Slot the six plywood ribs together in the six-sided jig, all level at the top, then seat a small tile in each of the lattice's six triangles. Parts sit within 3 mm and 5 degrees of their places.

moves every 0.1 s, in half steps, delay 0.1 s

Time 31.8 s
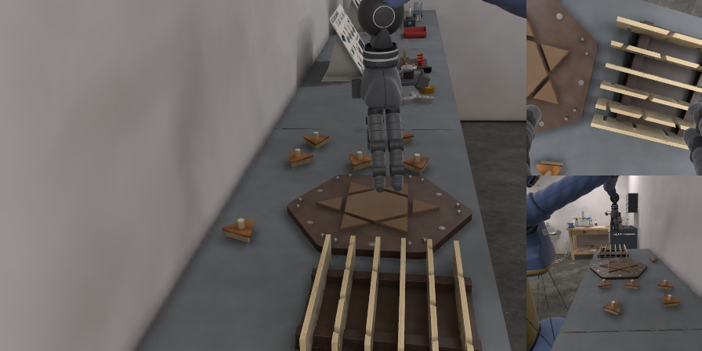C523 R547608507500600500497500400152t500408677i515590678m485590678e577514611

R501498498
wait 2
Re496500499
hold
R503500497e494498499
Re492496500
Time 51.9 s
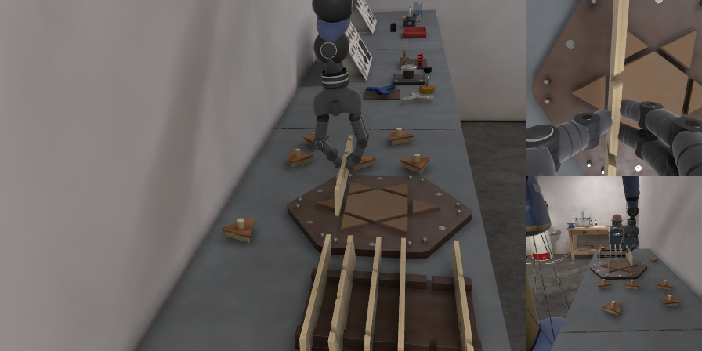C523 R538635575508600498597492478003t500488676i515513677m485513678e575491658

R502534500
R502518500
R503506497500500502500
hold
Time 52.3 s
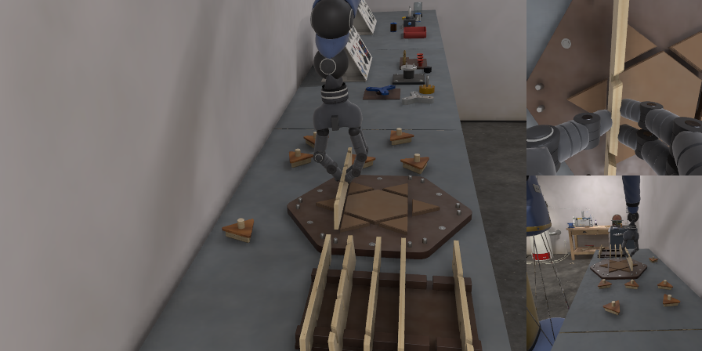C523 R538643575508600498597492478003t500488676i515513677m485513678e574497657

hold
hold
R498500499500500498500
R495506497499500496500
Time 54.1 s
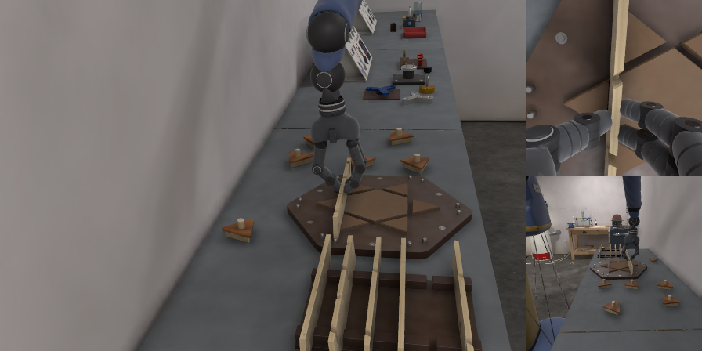C523 R537650575510599497597490478003t500487676i515513677m485513678e572502655

Rt500499500i500501500m500502500
Rt500497500i500503500m500503500
Rt500497499i500503499m500503499
Rt500493500i500506500m500506500
Ri500506500m500505500
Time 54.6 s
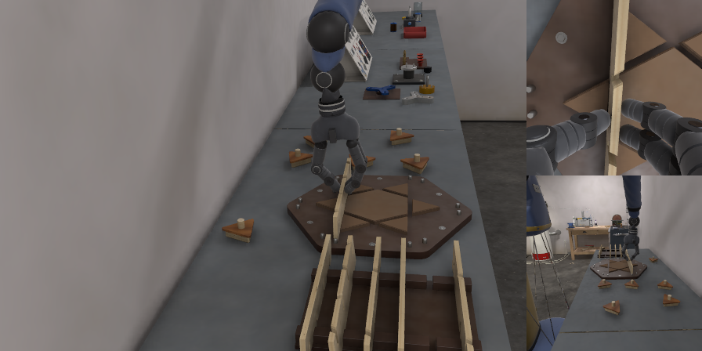C523 R537650575510599497597490478010t500484676i515516677m485516678e572502655

Ri500504500
Rt500498500i500501500
Rt500499500
R502492500
R502482500e502486501
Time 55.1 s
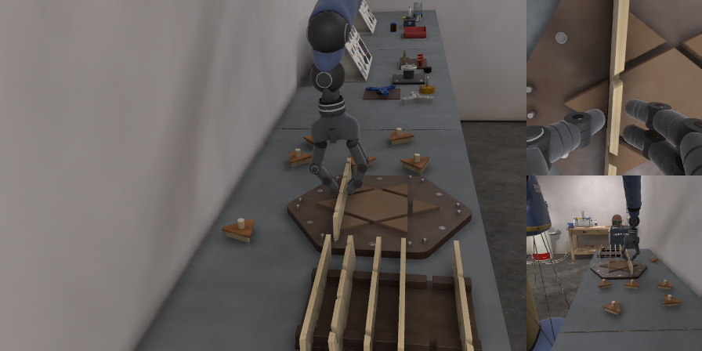C523 R537650575510599497597490478020t500478676i515521678m485521678e572502655

R501466498
R503450497
R502452489
R500470473
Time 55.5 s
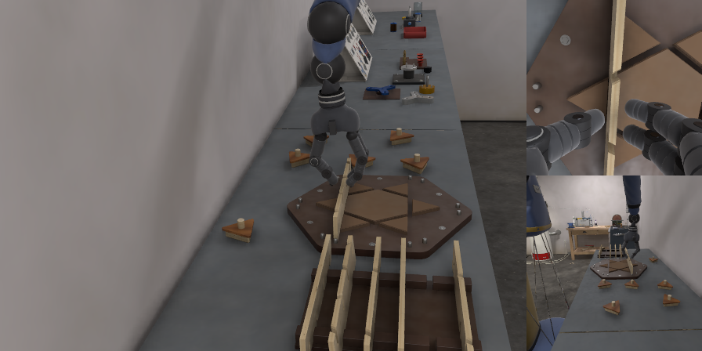C523 R537644575509600497597490478020t500478676i515521678m485521678e573497656

R496490448
R491496420e472510435
R490498398e467512415
R490496383500500502500e468510403
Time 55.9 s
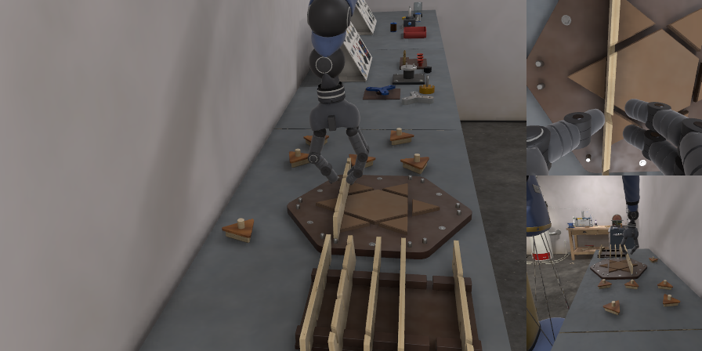C523 R536640564510599497597490478020t500478676i515521678m485521678e570496648

R491498379
R491496379
R491498379500500502500
R489498377e482520393
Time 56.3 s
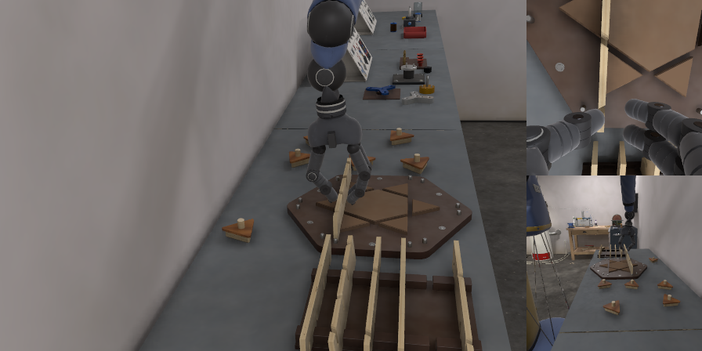C523 R533640536509600498597490478020t500478676i515521678m485521678e563500620

R489498377e488516390
R488496375e493514386
R491498377
R489496379499500504500
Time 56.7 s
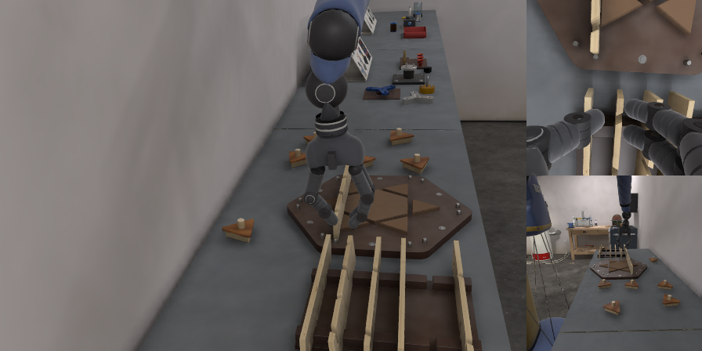C523 R530640512509600498597490478020t500478676i515521678m485521678e561502602

R491498385
R492496391
R494504409500500502500
R495514435
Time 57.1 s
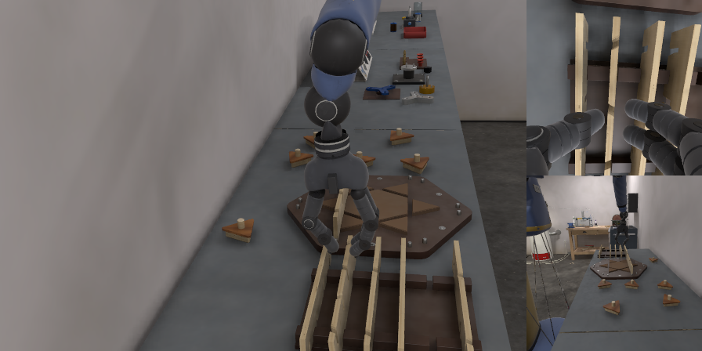C523 R527640484508600498597491478020t500478676i515521678m485521678e563508573

R497520464
R499518488
R502514500e502510491
hold
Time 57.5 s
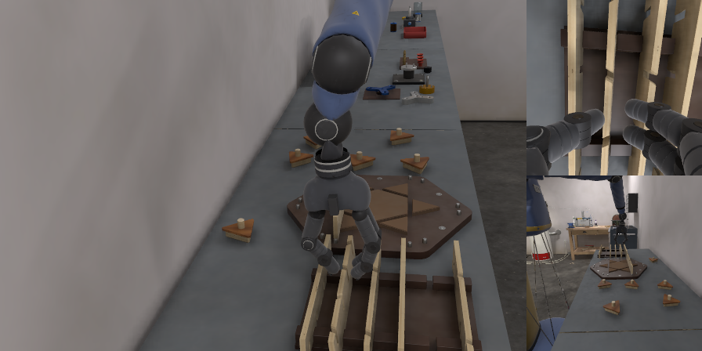C523 R527644478508600498597492478020t500478676i515521678m485521678e565511567

hold
R502498500
hold
hold
